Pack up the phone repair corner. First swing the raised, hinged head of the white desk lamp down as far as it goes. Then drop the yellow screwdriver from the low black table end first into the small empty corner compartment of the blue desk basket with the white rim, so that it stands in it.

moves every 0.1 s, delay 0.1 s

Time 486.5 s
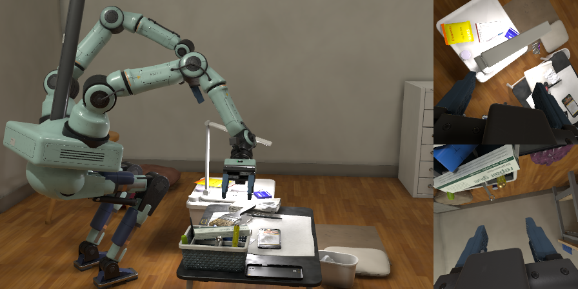C512 R512612599486549414599500485074e480527674 L490567760539591516558489419094e398485756

R502463516
R501479510
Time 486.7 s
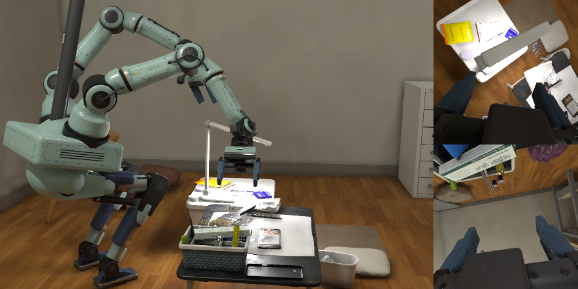C512 R512604602487549414599500485094e477520676 L490567760539591516558489419094e398485756

hold
hold
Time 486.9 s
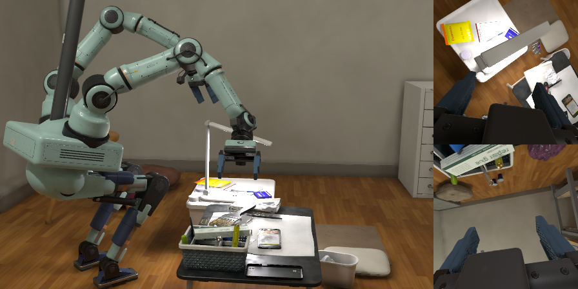C512 R513600604487549414599500485094e476516676 L490567760539591516558489419094e398485756

R500499500
hold
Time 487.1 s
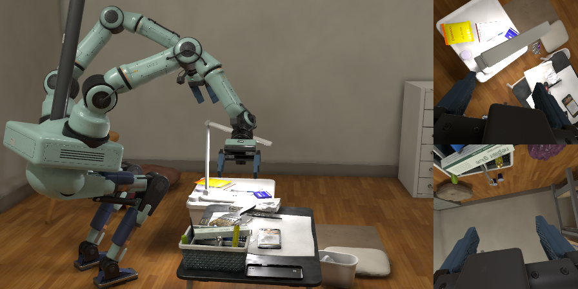C512 R512600604486549414599500485094e476515676 L490567760539591516558489419094e398485756

hold
hold
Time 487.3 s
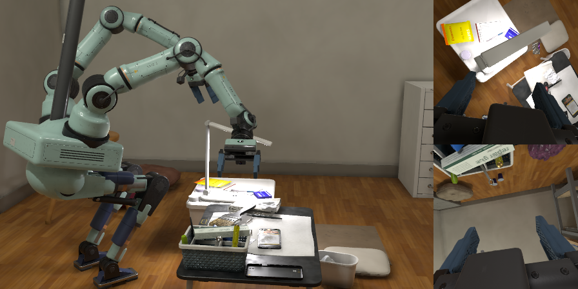C512 R513600604486549414599500485094e476515676 L490567760539591516558489419094e398485756

hold
hold
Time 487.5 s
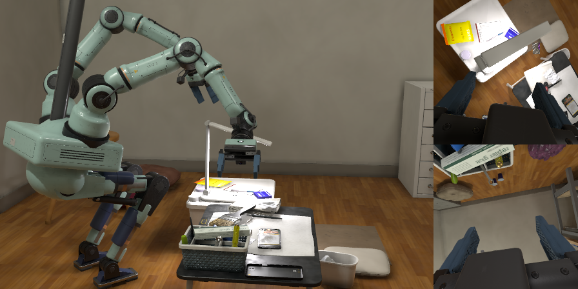C512 R513600604486549414599500485094e476515676 L490567760539591516558489419094e398485756

hold
hold
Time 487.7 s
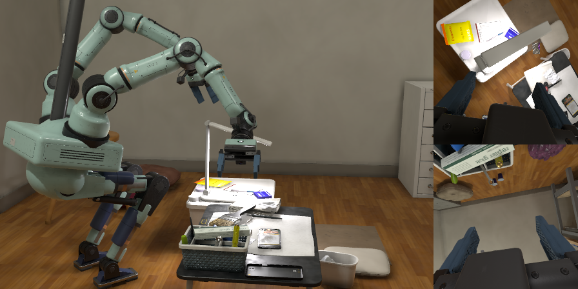C512 R513600604486549414599500485094e476515676 L490567760539591516558489419094e398485756

done
